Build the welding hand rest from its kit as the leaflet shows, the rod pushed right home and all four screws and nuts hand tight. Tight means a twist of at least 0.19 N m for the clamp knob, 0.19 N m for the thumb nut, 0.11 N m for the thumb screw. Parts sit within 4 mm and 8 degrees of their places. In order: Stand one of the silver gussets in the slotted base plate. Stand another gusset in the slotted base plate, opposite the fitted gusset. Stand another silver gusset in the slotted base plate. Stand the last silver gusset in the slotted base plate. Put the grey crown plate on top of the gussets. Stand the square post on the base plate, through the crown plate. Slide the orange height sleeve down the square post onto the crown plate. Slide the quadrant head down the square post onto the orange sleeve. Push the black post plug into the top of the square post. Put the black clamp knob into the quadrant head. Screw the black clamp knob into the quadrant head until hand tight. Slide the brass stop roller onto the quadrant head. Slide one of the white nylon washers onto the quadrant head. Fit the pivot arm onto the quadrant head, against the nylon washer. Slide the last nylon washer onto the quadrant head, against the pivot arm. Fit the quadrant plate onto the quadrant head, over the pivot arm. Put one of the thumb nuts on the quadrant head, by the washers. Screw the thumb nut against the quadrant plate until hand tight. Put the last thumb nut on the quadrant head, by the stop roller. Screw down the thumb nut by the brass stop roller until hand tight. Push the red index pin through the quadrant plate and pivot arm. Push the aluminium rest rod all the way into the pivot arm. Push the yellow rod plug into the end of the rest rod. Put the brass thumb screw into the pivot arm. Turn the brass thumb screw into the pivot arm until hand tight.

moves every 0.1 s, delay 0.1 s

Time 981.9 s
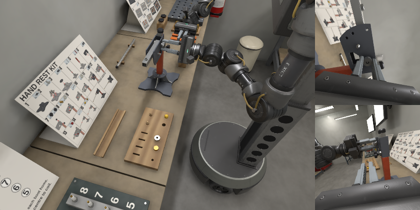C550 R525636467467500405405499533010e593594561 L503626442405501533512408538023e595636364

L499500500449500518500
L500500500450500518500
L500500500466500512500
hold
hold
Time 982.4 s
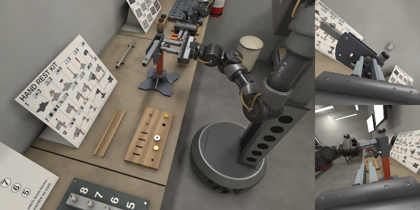C550 R525636467467500405405499533010e593594561 L503626442405500532529458586023e591636363

hold
L500500500480501507500
L500500500460501514500e489498495
L499500499448501518500
L499500499450500518500
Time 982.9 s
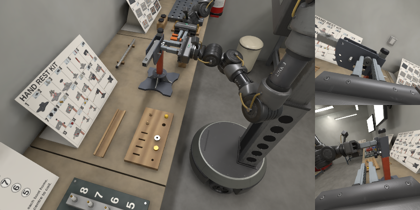C550 R525636467467500405405499533010e593594561 L503626442405500532532486594023e589635362

L500500500466500512500
L500500500484500505500
hold
hold
hold
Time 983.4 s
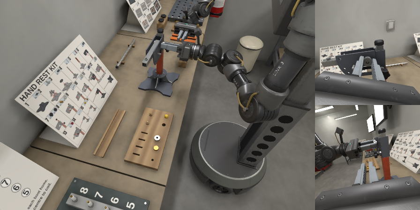C550 R525636467467500405405499533010e593594561 L503626442405500532530536588023e587635361

L500500500480500507500e493498498
L499500500460500514500
L499500500447501518500
L499500500450501517500
L500500500467500512500
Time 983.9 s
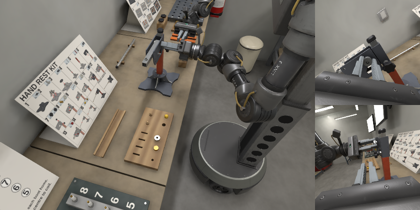C550 R525636467467500405405499533010e593594560 L503626442405501533520579558023e584634361

L500500500485500505500
L500500500497500501500
hold
hold
L499500500482500506500e493499498
L499500500464500513500
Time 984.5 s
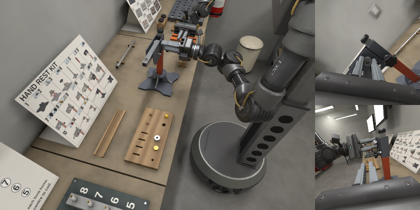C550 R525636467467500405405499533010e593594560 L503626442405500532514591540023e583634361

L499500500452500517500
L499500500454500516500
L499500500469500511500
hold
L499500500497500501500
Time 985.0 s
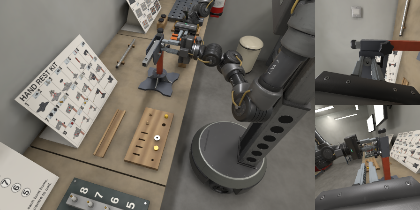C550 R525636467467500405405499533010e593594560 L503626442405500532493597478023e579633360

hold
hold
hold
L499500500482500506500e493498498
L500500500464500513500
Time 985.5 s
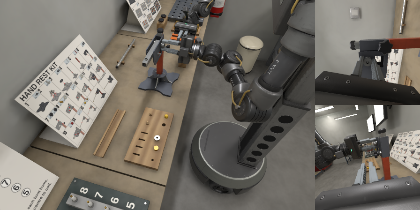C550 R525636467467500405405499533010e593594560 L503626442405500532491596474023e579633360

L500500500452501517500
L500500500454501516500
L500500500470500510500
L500500499487500505500
hold
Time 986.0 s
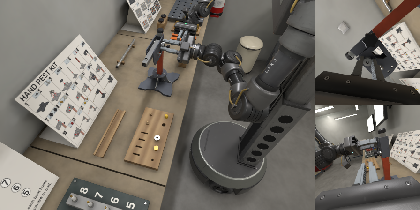C550 R525636467467500405405499533010e593594560 L503626442405500532474558423023e576632360

hold
L500500500500500500500
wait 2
L499500499500500500514
L499500499500500500510
hold
L500500500
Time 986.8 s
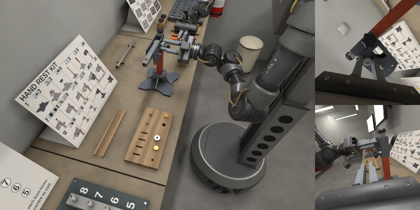C550 R525636467467500405405499533010e593594560 L503626442405500533473557423032e576632359

hold
hold
hold
hold
L500500500519500493500e500501500
L500501500539500486500
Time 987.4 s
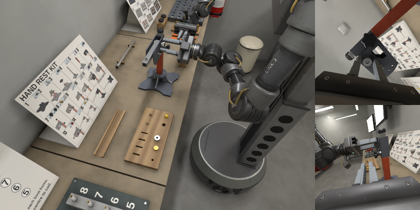C550 R525636467467500405405499533010e593594560 L503626442405500533474559423033e576632360

L500501500551500482500
L500500500552500482500
L501500500553500482500e508501501
L501500500553500482500
L500499500553500481500
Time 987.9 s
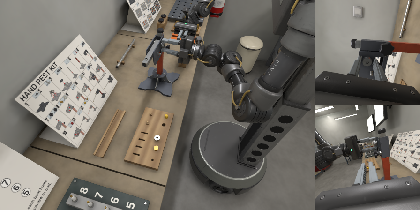C550 R525636467467500405405499533010e593594561 L503626442406500533498600495033e579633360

L500500500553500481500
L500500500552500481500e508502502
L500500500552500482500
L500500500552500482500
L500500500552500482500e509502503
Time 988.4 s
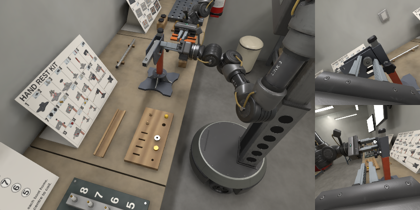C550 R525636467467500405405499533010e593594560 L503626442405500533525564573033e584634361

L500500500552500481500
L500500501553500481500
L501500500553500481500e510502504
L501500500553499482500
L500499500552499482500
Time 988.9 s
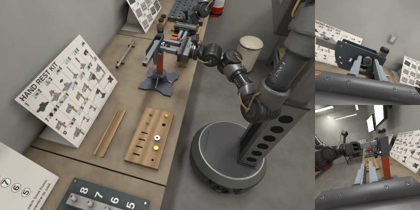C550 R525636467467500405405499533010e593594561 L503626442405501532531476592033e589635362

L500500500552500482500e510500504
L500499500552500482500
L501500500552500482500
L501500500553500482500e510501503
L500500499553500482500
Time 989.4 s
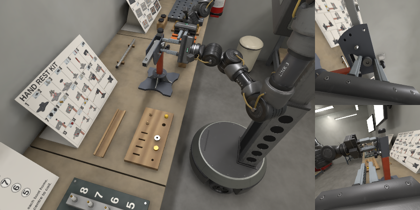C550 R525636467467500405405499533010e593594560 L503626442405501532512408537033e594636365

L500500499553500482500
L500500499553500481500
L500500500552500482500e510501505
L500500500552500482500
L500500500553500482500
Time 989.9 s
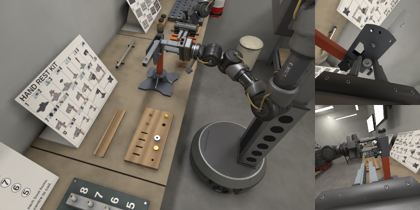C550 R525636467467500405405499533010e593594560 L503626442405500532483414452033e600636367

L500500500550500482500e510500506
L500500500533500488500
L500500500514500495500
hold
hold
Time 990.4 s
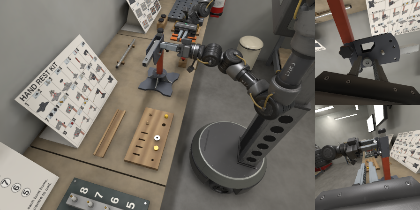C550 R525636467467500405405499533010e593594561 L503626442406501533470458414033e603636369

L501500500500500500493
hold
hold
L500499500500500500493
hold
hold
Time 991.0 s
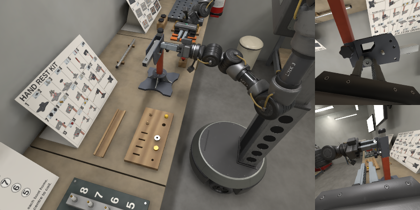C550 R525636467467500405405499533010e593594561 L503626442406501533470458414024e603636369

hold
L500500500500500500493
L500500500500500500504
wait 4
L500500500480500507500
L500500500460500514500
L500500500447500519500e487500493
L500500500449500518500
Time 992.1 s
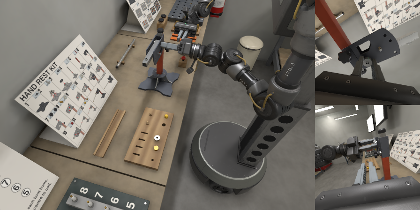C550 R525636467467500405405499533010e593594561 L503626442405501532477429433024e602636368

L499500500466500512500
hold
L500500500497500501500
hold
hold
L500500500480500507500
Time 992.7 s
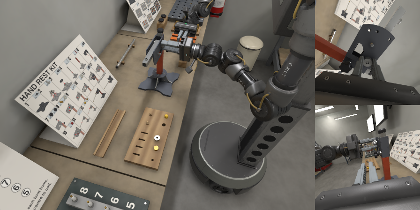C550 R525636467467500405405499533010e593594561 L503626442405501532488407466024e599636366

L500500500460500514500
L500500500447501518500e486499493
L500500500449501518500
L500500500466501512500
hold
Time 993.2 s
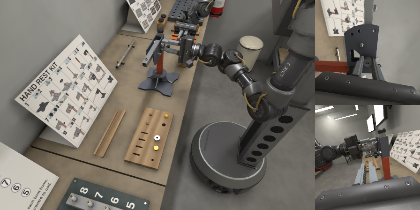C550 R525636467467500405405499533010e593594561 L503626442405501532508403525024e595636364

hold
hold
L500500501480500507500
L500501501460500514500
L499501501447500518500e487498496
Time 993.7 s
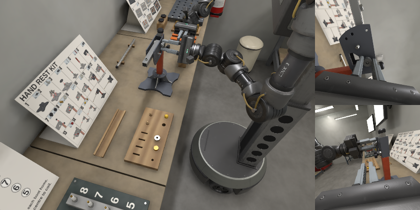C550 R525636467467500405405499533010e593594561 L503626442405500533515411544024e594636364

L499501500450500517500
R500500500 L499501500466500512500
L499501500485500505500
hold
hold
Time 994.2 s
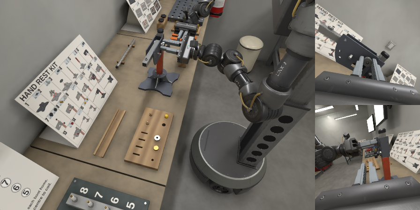C550 R526636467467500405405499533010e593594560 L503626442405500532530461587024e590635363

L499501500480500507500
L499501500460500514500
L499502500448500518500e487498496
L499502500449500517500
L499501500466500511500
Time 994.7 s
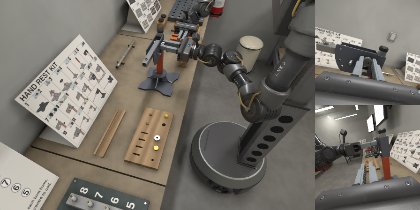C550 R526636467467500405405499533010e593594560 L503626442405499532532505595024e588635362

L499500500485500504500
L500499500497500501504
hold
hold
hold
hold
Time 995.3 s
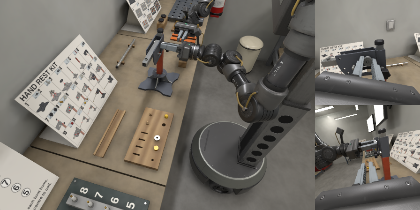C550 R525636467467500405405499533010e593594561 L503626442405500532530536588022e586635361

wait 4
L500498500480500507500
L499498500460501514500
L499498500447501519500e487498497
L500498500450501518500
L500498500467500512500
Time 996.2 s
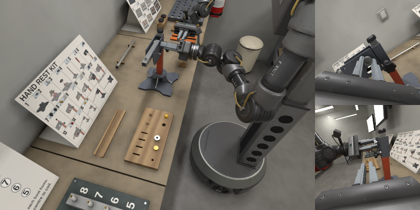C550 R525636467467500405405499533010e593594561 L502626442405501533521579557022e583634361

hold
L500499500497500502500
hold
hold
L500499501482500507500
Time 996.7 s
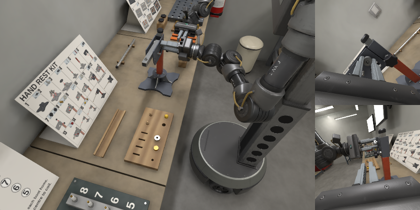C550 R525636467467500405405499533010e593594561 L502626442405501532514591540022e582634360

L500499501464500513500e491498499
L500499501452500517500
L499499501454501516500
L499499501469501511500
hold
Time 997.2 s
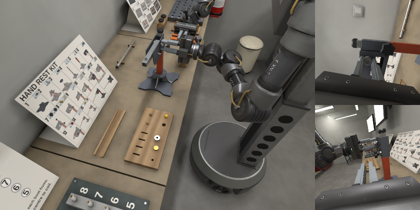C550 R525636467467500405405499533010e593594561 L502626442405501532494598481022e579633360

hold
hold
L500500500482500507500
L500500500464500513500e492498499
L500500500453500517500
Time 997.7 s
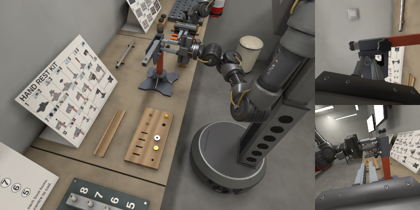C550 R525636467467500405405499533010e593594561 L502626442405501533487591462022e578633360

L499500501454500516500
L499500501469501511500
hold
L499501500
L499501500500500500500
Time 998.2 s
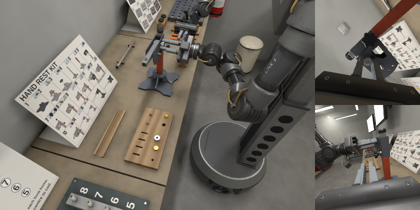C550 R526636467467500405405499533010e593594561 L502626442406501533473557423022e575632360

hold
hold
L499501500500500500515
L499501500500500500512
hold
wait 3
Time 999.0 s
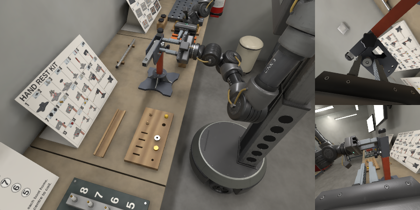C550 R525636467467500405405499533010e593594561 L502626442405501533474557422034e575632360

hold
hold
hold
hold
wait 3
L500501500520500493500
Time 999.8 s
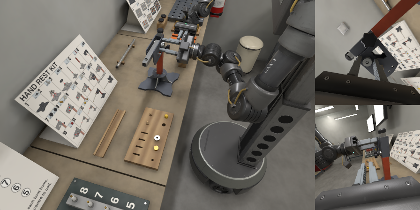C550 R525636467467500405405499533010e593594561 L502626442405500533474557422034e575632360

L500501500539500486500e505501500
L501501499551500482500
L501500500552500482500
L501500500553499482500e509502501
L501500500553500482500
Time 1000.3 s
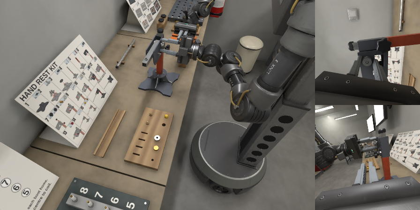C550 R525636467467500405405499533010e593594561 L502626442406500533492597477034e578633360

L501499500553500481500
L500500500553500481500
L500500500553500481500e509503503
L500500500553500482500
L500499500552500482500
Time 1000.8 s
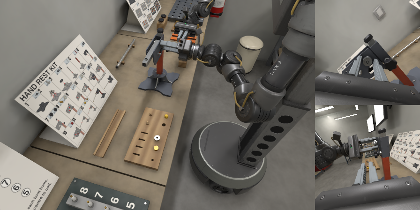C550 R525636467467500405405499533010e593594560 L502626442405500533521577561034e583634361

L501500500552500482500e509501502
L501500500552500482500
L500499500552500482500
L500499500552500481500
L500499500552500481500e509502503
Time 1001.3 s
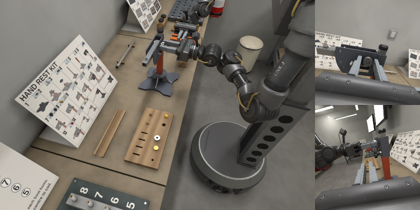C550 R525636467467500405405499533010e593594561 L503626442405500532532495594034e588635362

L501500500553500481500
L500500499552500482500
L501500499553500482500e511501503
L500500500553499482500
L501501501552500482500
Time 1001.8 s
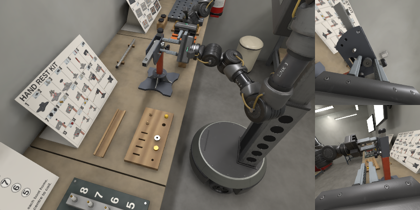C550 R525636467467500405405499533010e593594561 L503626442405500533518416552034e593636363

L501500500552500482500e510501504
L501499500552500482500
L500500500553500481500
L500500500553500481500e511500505
L500500500553500482500
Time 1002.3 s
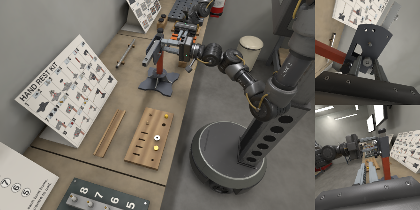C550 R525636467467500405405499533010e593594561 L503626442405501533488406467034e598636366

L501500499552499482500
L501500499549500483500e510500505
L501499499533500488500
L500500499515500495500
hold
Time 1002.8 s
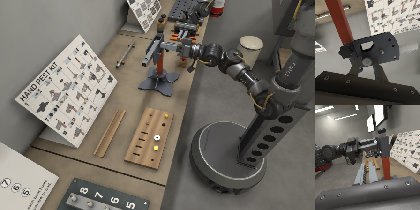C550 R525636467467500405405499533010e593594561 L503626441405501533470457415034e603636368

hold
hold
L500500500499500500493
hold
hold
L500499500500500500493
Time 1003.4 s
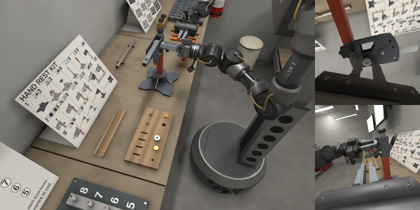C550 R525636467467500405405499533010e593594561 L503626441405501533470458414027e603636368

hold
L500499499500500500493
hold
L500499499501500500493
L500499499501500500504
hold
L500499499500500501500
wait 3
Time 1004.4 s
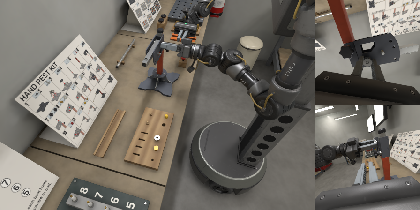C550 R525636467467500405405499533010e593594561 L503626442406501533470458414024e603636368

hold
L500499499480500507500
L499499499460500514500
L499499500447500519500e487500494
L500499500450500518500
L500500500466500512500
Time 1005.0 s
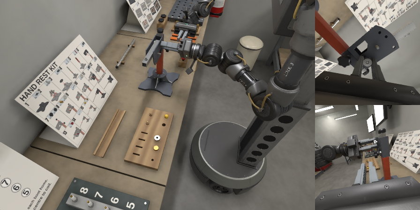C550 R525636467467500405405499533010e593594561 L503626442405501533481417448023e601636367

hold
L500500500497500502500
hold
hold
hold
L500500500480500507500
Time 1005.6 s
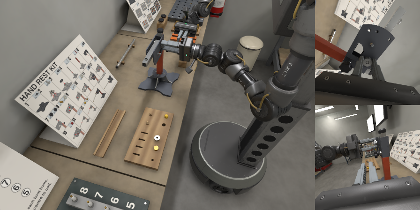C550 R525636467467500405405499533010e593594561 L503626442405500532488407466023e599636366

L500500500460500514500e489499495
L500500500447500518500
L499501500450500517500
L499501500467501512500
L499501500485501505500
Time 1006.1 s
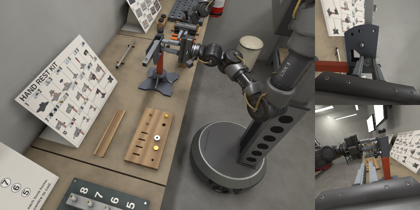C550 R525636467467500405405499533010e593594560 L503626442405500532508403524023e595636365

L500501500496500501500
hold
hold
hold
L499501500480500506500
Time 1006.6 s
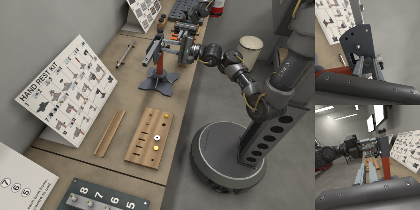C550 R525636467467500405405499533010e593594560 L503626442405500532513408537023e595636364

L499501500460500513500e489499496
L499501500448500517500
L499501500450500517500
L499502500466500512500
L499502500485500505500
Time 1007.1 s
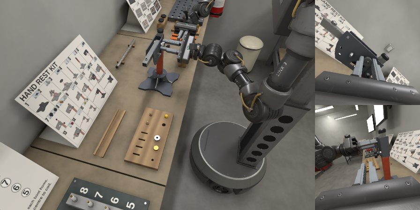C550 R525636467467500405405499533010e593594560 L503626442405500532529454584023e591635363

hold
hold
L499502500480500506500
L499501500460500513500e490499496
L499501500447500518500
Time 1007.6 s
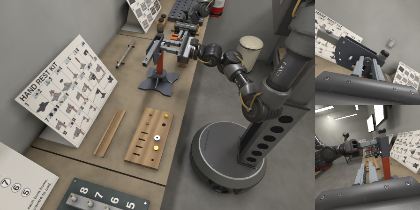C550 R526636467467500405405499533010e593594560 L503626442405500532531476592023e590635363

L499501500449500517500
L499501499465500511500
hold
hold
L499501499500500500500
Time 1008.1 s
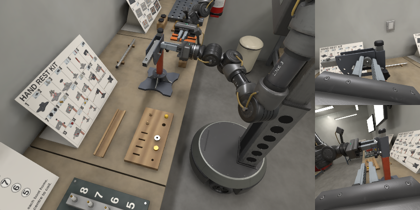C550 R526636467467500405405499533010e593594561 L503626442405500532530536588023e586635361

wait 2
L499501499480500506500
L499501499460500513500e490498498
L499501499448500518500
L499501499450500518500
L499501499466500512500
